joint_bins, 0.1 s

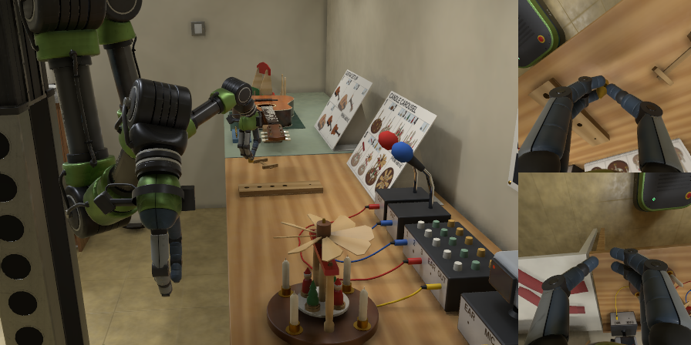R joints 54 1 135 -23 -101 -156, 263 -541 213, 0 0 -100, 0 100 0, 16, tips 0 -17 146, 12 16 146, -12 16 147. L joints 35 1 111 -13 -74 -161, 433 494 84, 0 0 -100, 58 81 0, 3, tips 0 10 144, 12 -8 146, -12 -11 146. Torso joints 626. Base. Camera 353 -1191 576, 6 95 -31, 100 -7 -2

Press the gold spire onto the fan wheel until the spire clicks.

128 128 128 128 128 128 33 128 128 128 128 128 128 128 128 128 117 125 135 126 124 130 0 128 128 128 128 128 128 128 128 128 128 128 128 128
